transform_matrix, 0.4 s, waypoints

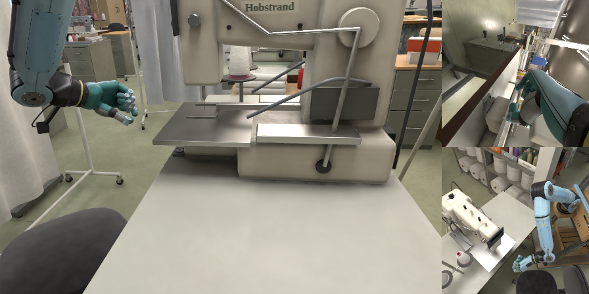R 707 353 106, 70 -48 -53, 57 82 0, 19, tips 16 23 106, 17 71 108, 6 44 74, -10 40 66, -22 39 60. Camera 436 -364 361, 54 73 -42, 80 -61 -3
matrix: -0.436 0.570 0.697 0.707 0.304 0.822 -0.482 0.353 -0.847 0.002 -0.531 0.106; gripper: 0.019; thumb: 0.016 0.023 0.106; index: 0.017 0.071 0.108; middle: 0.006 0.044 0.074; ring: -0.010 0.040 0.066; little: -0.022 0.039 0.060

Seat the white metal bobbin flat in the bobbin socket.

done
